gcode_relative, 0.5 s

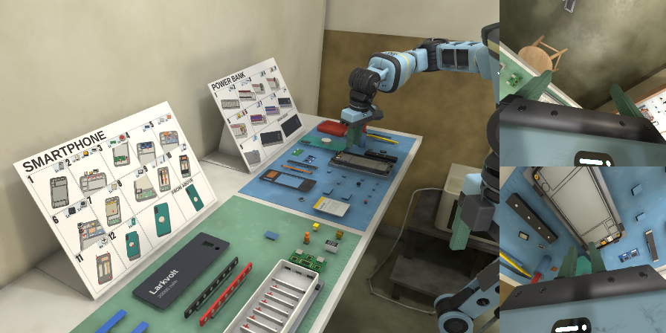R 406 -371 885, 4 -7 -100, 67 74 -2, 23. L 290 389 1041, 0 0 -100, -25 97 0, 110. Base. Camera 529 855 1418, 16 -87 -46, -98 -17 0

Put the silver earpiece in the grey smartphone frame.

T1 G91 G1 X-35.5 Y-38.6 Z0.6 A-2.6 B-2.8 C-17.2 S23.0
